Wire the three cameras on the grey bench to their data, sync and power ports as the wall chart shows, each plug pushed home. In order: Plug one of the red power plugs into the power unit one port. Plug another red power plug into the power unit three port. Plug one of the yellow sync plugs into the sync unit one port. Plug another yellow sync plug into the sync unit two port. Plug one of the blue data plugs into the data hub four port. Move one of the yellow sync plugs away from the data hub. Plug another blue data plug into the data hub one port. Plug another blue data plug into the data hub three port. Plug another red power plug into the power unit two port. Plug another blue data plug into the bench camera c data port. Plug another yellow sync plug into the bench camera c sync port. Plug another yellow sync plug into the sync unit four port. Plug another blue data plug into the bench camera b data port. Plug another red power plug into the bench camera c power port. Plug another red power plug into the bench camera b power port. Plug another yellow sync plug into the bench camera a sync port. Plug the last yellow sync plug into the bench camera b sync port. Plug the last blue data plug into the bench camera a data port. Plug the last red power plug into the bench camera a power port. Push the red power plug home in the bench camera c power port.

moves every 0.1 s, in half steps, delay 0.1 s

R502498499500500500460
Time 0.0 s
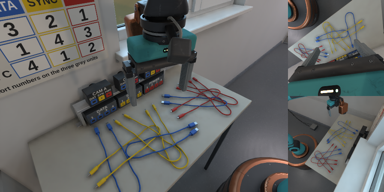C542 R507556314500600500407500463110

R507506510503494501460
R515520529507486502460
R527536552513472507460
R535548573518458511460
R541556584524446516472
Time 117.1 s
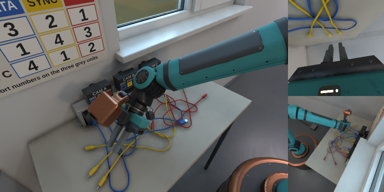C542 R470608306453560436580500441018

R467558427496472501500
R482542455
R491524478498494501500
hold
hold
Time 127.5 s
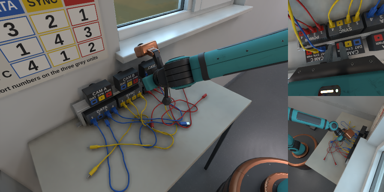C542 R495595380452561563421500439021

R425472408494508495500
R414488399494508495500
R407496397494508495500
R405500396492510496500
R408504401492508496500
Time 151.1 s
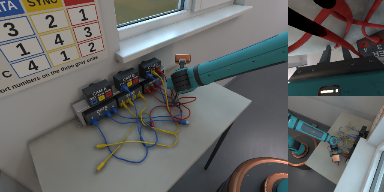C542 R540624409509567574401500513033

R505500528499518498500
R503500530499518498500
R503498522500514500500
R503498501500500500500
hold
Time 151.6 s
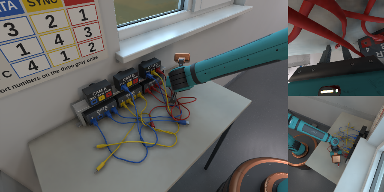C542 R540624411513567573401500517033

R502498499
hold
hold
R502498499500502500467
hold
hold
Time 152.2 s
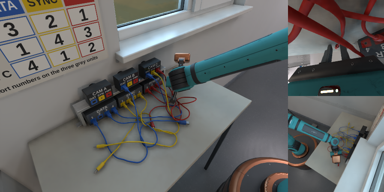C542 R540624411513567573401500517006

hold
R506492500500500500500
R521476500500496500500
R537460497500488500500
R551454497498474501500
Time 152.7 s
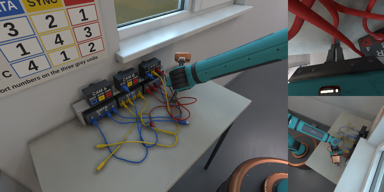C542 R542622411512567573401500515005

R560458496498462501500
R562468497498454501500
R561476496498450501500
R560484496498448501500
R559492494498448501500
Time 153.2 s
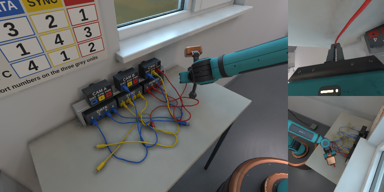C542 R553616411491568572401500487005

R558508490498448501500
R555524487498452501500
R540542488498464501500
R526548490500478500500
R513538494
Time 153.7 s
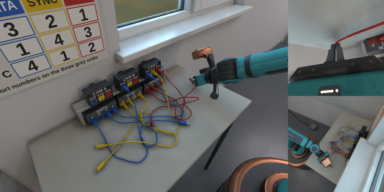C542 R562621409471569566408500460005

hold
hold
hold
hold
R502498499500500500517
hold
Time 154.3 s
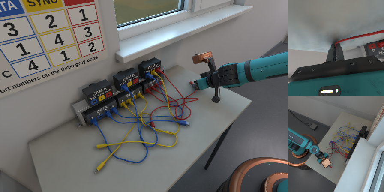C542 R562624409470569566409500459005

hold
hold
hold
R502486499500502500500
R503468501500504500500
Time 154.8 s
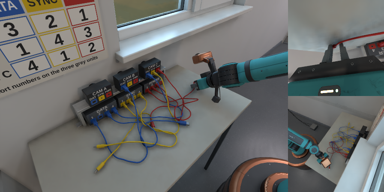C542 R562624409471569566409500459022

R501458504500512500500
R499456504500522500500
R494466506500526500500
R490478509500526500500
R490486509500520500500
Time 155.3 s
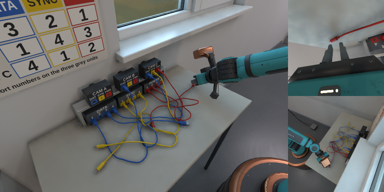C542 R562617410478570569405500470022

hold
hold
hold
hold
hold
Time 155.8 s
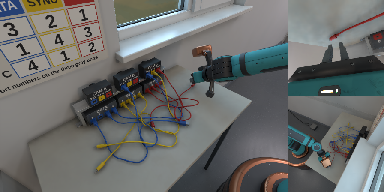C542 R561617411482570570403500475022

R502500499500508500509
R503502501498516501500
R503504503496528499500
R503506503496536499500
R505506503494542500500
R504506501494546500500
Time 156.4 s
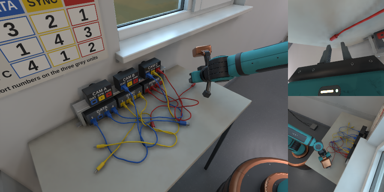C542 R561618412492571570401500489031

R504504501494548500500
R504504499494548500500
R502506499494546500500
R502510499494542500500
R502522499494530500500
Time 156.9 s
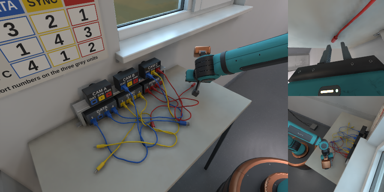C542 R562619412513574566402500519031

R504532499
R502528499498508501500
hold
hold
hold
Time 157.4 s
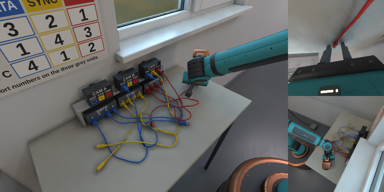C542 R562624412519575563404500529031

hold
R502498499500500500469
hold
hold
hold
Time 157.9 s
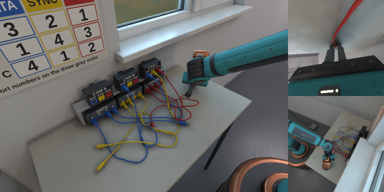C542 R562624412520575563404500530012

R502492499
R499470496500498500500
R492442494500494500500
R482408489500484500500
R471384482500474500500
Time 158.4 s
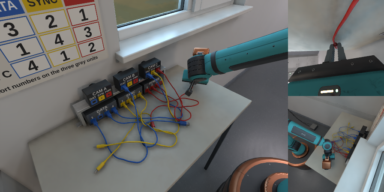C542 R560618411518575563404500527012

R452380475500464500500
R434384464501456502500
R412408452501448502500
R394428441501442502500
R379446433501436502500
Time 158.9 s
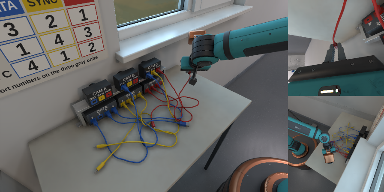C542 R548598405500575566400501499012

R370454432501434502500
R367458430499432503500
R367460430499434503500
R367462428499436503500
R364464427501440502500
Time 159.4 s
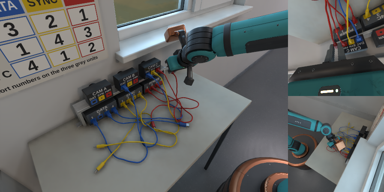C542 R523591392473576560409501458012

R365466429501448502500
R368472434498458501500
R390486444
R419500456499486503500
R451508471
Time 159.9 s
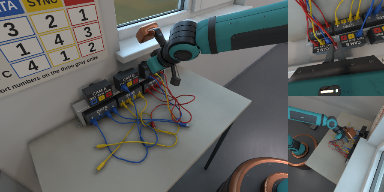C542 R500587381459576551423501437012

hold
R492502494500498500500
hold
R501498497
hold
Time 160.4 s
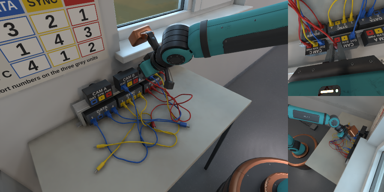C542 R496588379458576550424500436012

R501500497
R499516498498500501500
R496534499497500499500
R491548505
R485552511497500497500
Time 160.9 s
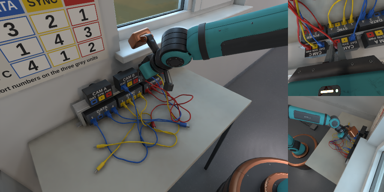C542 R496592379458576550424500435012

R483544514
R484532515
hold
R495504506
hold
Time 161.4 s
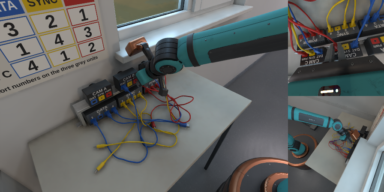C542 R493598381459577549424500435012

hold
hold
hold
R501498504
R498498507
R493498513
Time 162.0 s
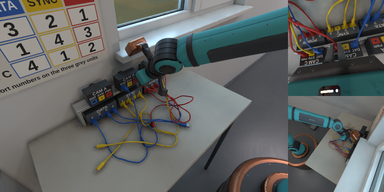C542 R492598382459577549424500435012

R490498514
R485494519
R481492521
R483490520
R488492514
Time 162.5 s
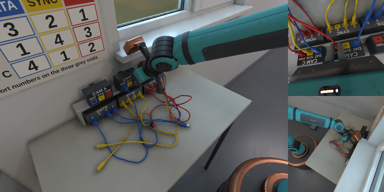C542 R490598384460578548423501436012

R497494503
R501496497
R501498497
hold
R501496497501500502500
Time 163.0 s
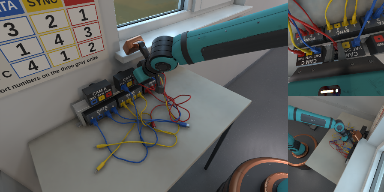C542 R490598384460577549424501436012

hold
R502496499
hold
R502496499500500500514
R502496499500500500509
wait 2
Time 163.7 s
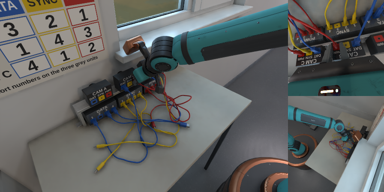C542 R490598385460578548424500436021

R503494495
R509482482
R515466466501498502500
R511458440501492502500
R502460418501482502500
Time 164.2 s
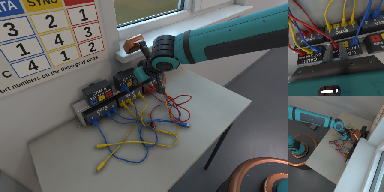C542 R491595381459577548424500435021

R478478396503470501500
R457494383503460503500
R440508376504450505500
R427516374502442508500
R424520371502436508500
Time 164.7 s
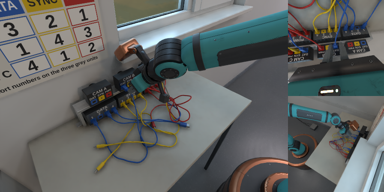C542 R484594360446576538443501418021

R422522369502434508500
R424520369502434508500
R426520370501434510500
R432526381501440510500
R436540394499446509500
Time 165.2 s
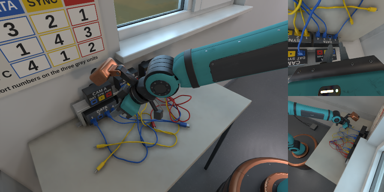C542 R469598336432572513481501402021

R443560417498452507500
R451578438498460507500
R463584461499470504500
R473580479499480504500
R484558490
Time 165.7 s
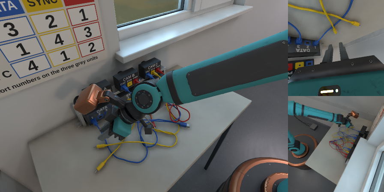C542 R460612324429570496506500400021

hold
hold
hold
hold
hold
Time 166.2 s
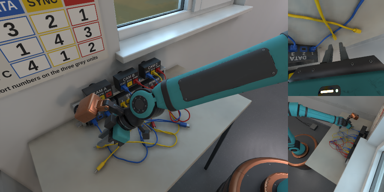C542 R459616323428570494509500400021

R496512499501500496500
R489526499500500494500
R487538500501500491500
R489540499501500491500
R496534499
R500524500
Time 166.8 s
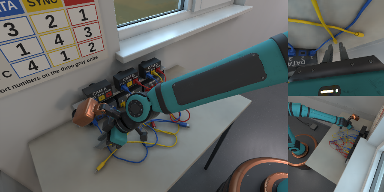C542 R457622324432573494509500400021

hold
hold
hold
R502500499500500500479
hold
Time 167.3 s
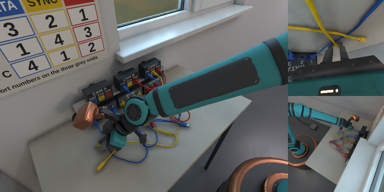C542 R457624324432573494509500400021

hold
hold
R502496499
R503474501500502500500
R505448503500506500500
R506426505500518500500
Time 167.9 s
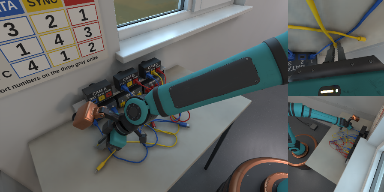C542 R457622324432573495508500400011

R506418506501530502500
R504422507501540502500
R503428510501544502500
R502432512501546504500
R504436520501550504500
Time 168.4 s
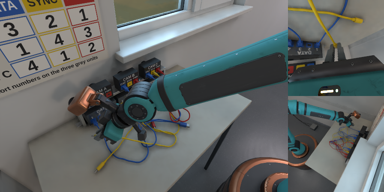C542 R457608325433573510485500401011

R506436527501556504500
R507434537501560504500
R512434551504568505500
R516436564504572505500
R520436584506576505500
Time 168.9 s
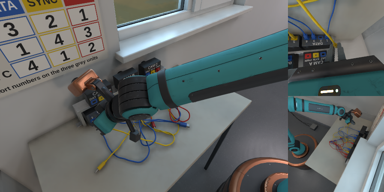C542 R459597333440572535449499414011

R524440597506572505500
R524446597505554503500
R523456587
R517472562
hold
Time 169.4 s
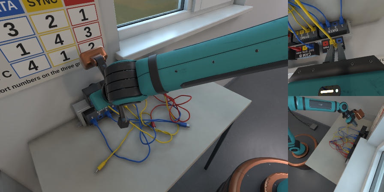C542 R462588349453570554424500435011

R506492513
hold
hold
hold
hold
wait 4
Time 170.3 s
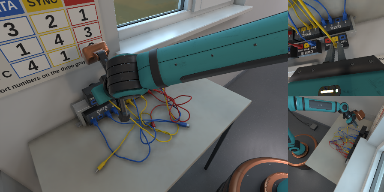C542 R463588351454570555423500436011

hold
hold
hold
hold
R503516501501500502500
R503536503
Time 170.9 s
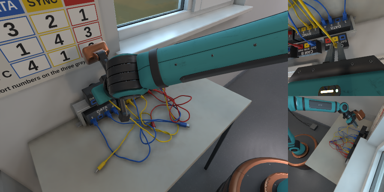C542 R463588351454570555423500436011

R499554511
R497558516503500501500
R493546519
R493530517
R495514512501500502500
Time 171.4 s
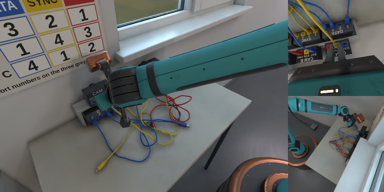C542 R462597353454569556423500436011

hold
hold
hold
hold
R498496501
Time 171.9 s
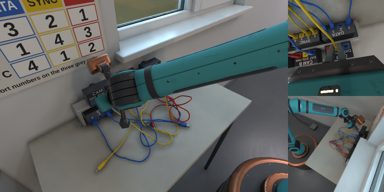C542 R461599355453569556423500436011

R495496504
R488496510
R486494515
R481492521
R481490525
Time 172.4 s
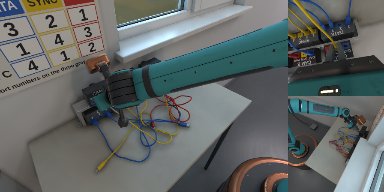C542 R460599356453569556423500436011

R482492522
hold
R497494505
R503498497
R505498494
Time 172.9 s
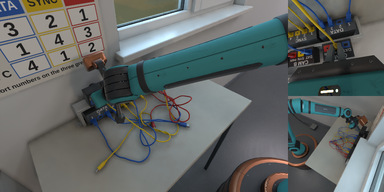C542 R458598358454570555423500436011

R505498496503500503500
hold
hold
hold
hold
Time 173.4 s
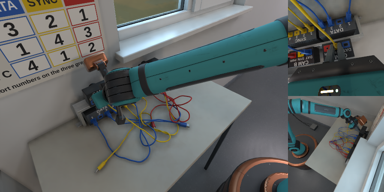C542 R458599358453568556423500436011

R503498497499500498516
hold
hold
hold
R505494496
R512478486
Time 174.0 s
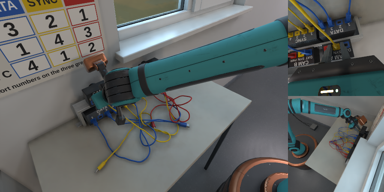C542 R458599358453568556423500436027

R522464470501496502500
R527456446501482502500
R531460425500464500500
R525478413500446500500
R520496410497434499500
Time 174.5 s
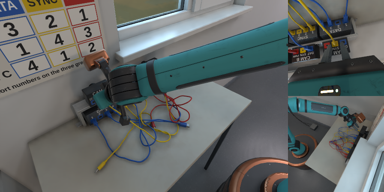C542 R462593350448568551430500428027

R513512414498432501500
R508518424498432501500
R504518432498438501500
R502516441498442501500
R502514445499446503500
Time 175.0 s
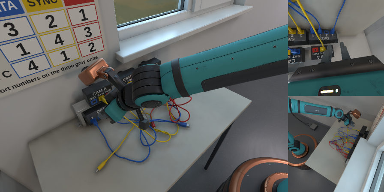C542 R463596335432569525466500406027

R503514449501448502500
R505514450501450502500
R505514448500448500500
R506516444498442501500
R506520437498436501500
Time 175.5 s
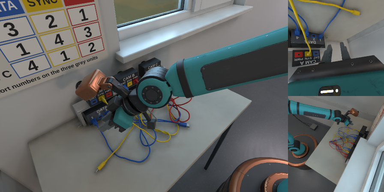C542 R464599325428569501499501400027

R504526432498432501500
R503534428498428501500
R498550425498426501500
R493562429498430501500
R488568443498444501500
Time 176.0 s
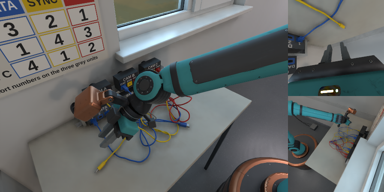C542 R464606313435569470542500409027

R488564460498462501500
R493546477
R498526488
hold
hold
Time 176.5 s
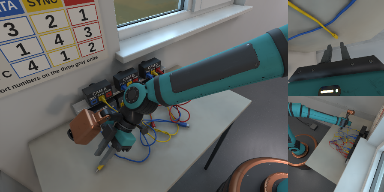C542 R462616306442569457560500420027

hold
hold
R499510498
R499524496
R499534496502500499500
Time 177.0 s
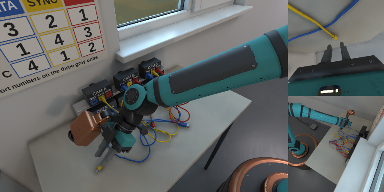C542 R462618306442569456560500420027

R499536496
R499530496
R501524497
hold
hold
